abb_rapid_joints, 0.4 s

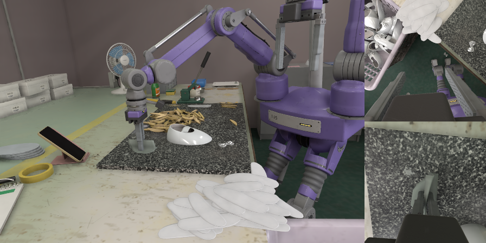R joints 2 51 111 0 82 44, 615 -195 15, 0 0 -100, -71 -71 0, 6. L joints 5 -8 90 1 82 -5, 359 211 289, 0 0 -100, 0 -100 0, 80. Torso joints 280. Camera 922 566 357, -51 -80 -31, -83 55 -6
T_ROB_R: MoveAbsJ [1.5,50.6,110.9,0.1,81.6,43.5], vmax, fine, tool0;
T_ROB_R: g_MoveTo 5.7;
T_ROB_L: MoveAbsJ [5.2,-7.7,89.9,0.7,81.9,-5.2], vmax, fine, tool0;
T_ROB_L: g_MoveTo 80.0;
Set_torso [279.9];

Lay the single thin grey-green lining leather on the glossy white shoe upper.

T_ROB_R: MoveAbsJ [1.7,43.8,103.4,0.3,81.9,45.7], vmax, fine, tool0;
T_ROB_R: g_MoveTo 5.6;
